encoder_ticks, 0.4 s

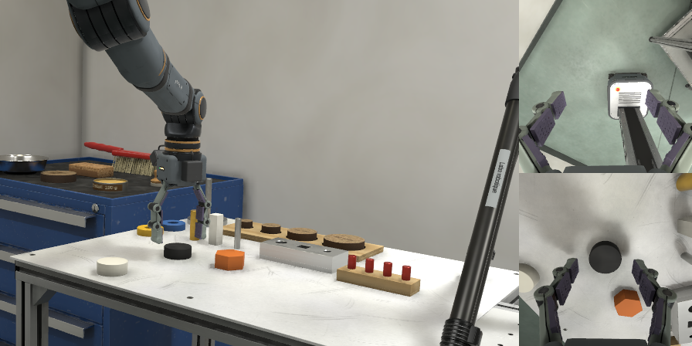R joints 36 25 30 22 -70 -48, 521 -468 43, 0 0 -100, 42 -91 0, 77. L joints 22 0 82 0 -104 0, 532 216 163, 0 0 -100, 0 -100 0, 106. Torso joints 887. Camera -722 -364 326, 97 -19 -13, -19 -98 5
2456,2335,2392,2296,1250,1501,77,2298,2048,2980,2047,867,2047,106,887

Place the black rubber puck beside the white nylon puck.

2580,2319,2156,2264,1366,1450,77,2297,2048,2984,2047,864,2047,106,886
